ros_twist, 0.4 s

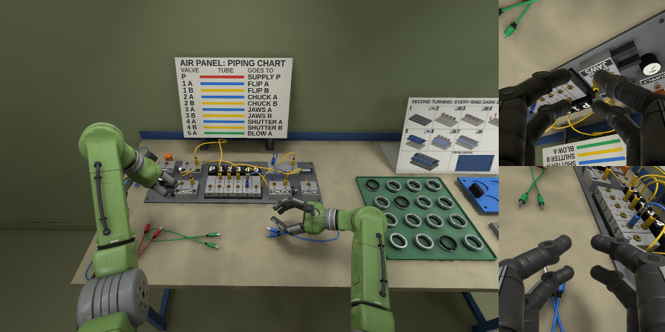R 535 -92 87, 35 84 -42, 92 -22 32, 18, tips 19 -17 147, 18 17 146, -18 17 146, -18 -17 147. L 579 252 179, 31 -21 -93, 57 82 0, 22, tips 18 19 146, 18 -19 147, -18 -19 146, -18 19 147. Base. Head 0 46. Camera 114 0 743, 70 0 -72, 0 -100 0

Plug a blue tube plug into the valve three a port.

right_twist: {linear: {x: 0.002, y: 0.001, z: -0.054}, angular: {x: 0.35, y: 0.43, z: -0.08}}
right_gripper: {position: 0.019}
right_thumb: {thumb_x: 0.000, thumb_y: 0.000, thumb_z: 0.000}
right_index: {index_x: 0.000, index_y: 0.000, index_z: 0.000}
right_middle: {middle_x: 0.000, middle_y: 0.000, middle_z: 0.000}
right_ring: {ring_x: 0.000, ring_y: 0.000, ring_z: 0.000}
left_twist: {linear: {x: 0.000, y: 0.000, z: 0.000}, angular: {x: 0.00, y: 0.00, z: 0.00}}
left_gripper: {position: 0.022}
left_thumb: {thumb_x: 0.000, thumb_y: 0.000, thumb_z: 0.000}
left_index: {index_x: 0.000, index_y: 0.000, index_z: 0.000}
left_middle: {middle_x: 0.000, middle_y: 0.000, middle_z: 0.000}
left_ring: {ring_x: 0.000, ring_y: 0.000, ring_z: 0.000}
cmd_vel: {linear: {x: 0.000, y: 0.000}, angular: {z: 0.000}}
head: {pan: 0.00, tilt: 0.00}
